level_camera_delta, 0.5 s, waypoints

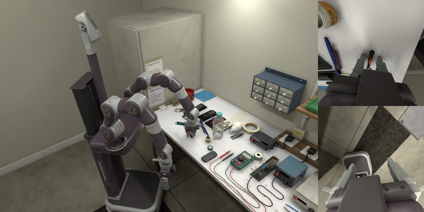R -43 1002 750, 0 100 0, -21 0 -98, 94. L 130 1014 1120, -4 97 25, -98 1 -19, 36. Camera 1030, -5 56 83, 100 9 0

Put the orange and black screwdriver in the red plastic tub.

R500500500 L500498500500500500464
